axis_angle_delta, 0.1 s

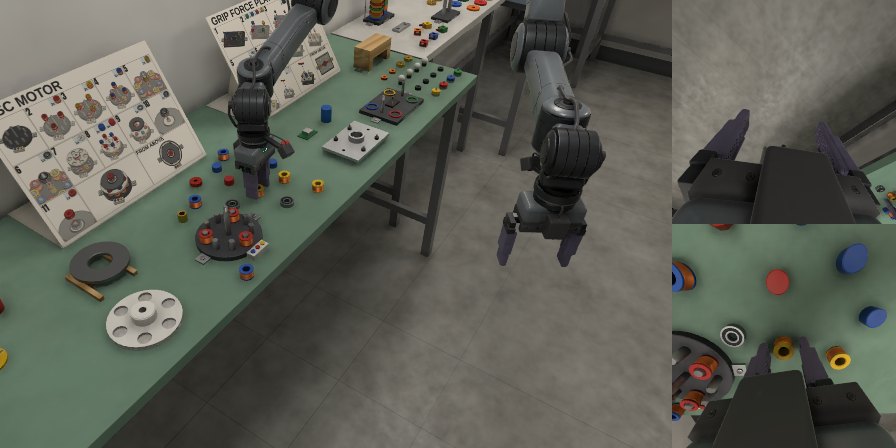R 228 -344 21, 0 0 -100, -92 39 0, 42. L 570 169 146, 0 0 -100, 0 -100 0, 94. Base. Camera 1244 -185 788, -76 2 -65, 0 100 3

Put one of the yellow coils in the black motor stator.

right position: 0.0 0.0 0.0; rotation: -0.22 -0.93 0.30 0.1; gripper: 2.1
left position: 0.0 0.0 0.0
base: 0.0 0.0 0.0
